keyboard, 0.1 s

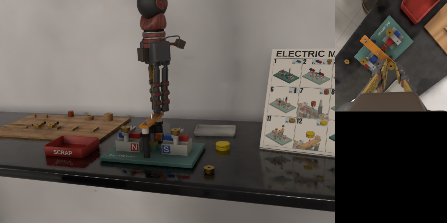R -40 243 1011, 0 100 0, -48 0 87, 23. Camera 376, -1 26 97, 100 5 0

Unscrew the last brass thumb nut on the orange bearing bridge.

> e7 z15
